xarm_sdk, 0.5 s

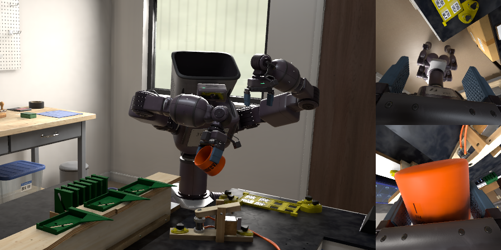R 836 -205 231, 28 -38 -88, 95 25 20, 89. L 632 86 414, 0 0 -100, 0 -100 0, 94. Camera 2370 -745 654, -94 28 -18, 28 96 4
right.set_servo_cartesian([836.4, -204.7, 231.3, 167.5, 25.6, 99.3])
right.set_gripper_position(806)
left.set_servo_cartesian([632.3, 86.4, 413.9, 180.0, 0.0, 0.1])
left.set_gripper_position(850)

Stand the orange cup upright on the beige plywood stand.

right.set_servo_cartesian([818.0, -273.6, 256.4, 165.2, 45.5, 107.4])
right.set_gripper_position(717)
left.set_servo_cartesian([632.4, 86.1, 413.7, 180.0, -0.1, 0.1])
